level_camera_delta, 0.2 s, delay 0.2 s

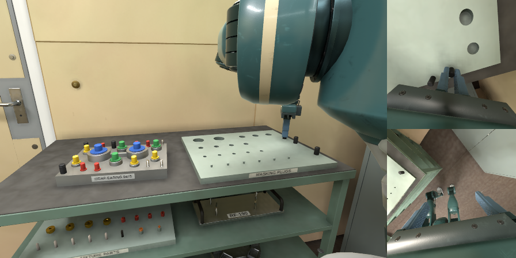R 583 44 436, 0 100 0, 94 0 -35, 110. L 360 252 767, 0 100 0, 36 0 93, 13. Base. Camera 292, 0 29 96, 100 1 0

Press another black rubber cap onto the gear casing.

R500500500 L473458486500500500498 B500500500
